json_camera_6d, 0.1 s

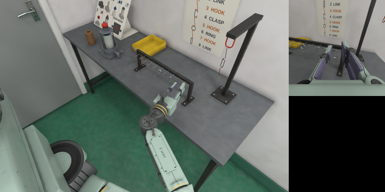R 156 -41 794, 57 -64 52, 81 34 -47, 26. Base. Camera 738, -5 -66 -75
{"arm": {"position": [0.156, -0.041, 0.794], "rotation": [-0.123, -0.687, -0.716, 0.813, 0.344, -0.469], "gripper": 0.026}, "base": [0.000, 0.000, 0.000]}

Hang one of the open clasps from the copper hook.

{"arm": {"position": [0.126, -0.048, 0.834], "rotation": [-0.111, -0.699, -0.707, 0.727, 0.428, -0.537], "gripper": 0.026}, "base": [0.000, 0.000, 0.000]}
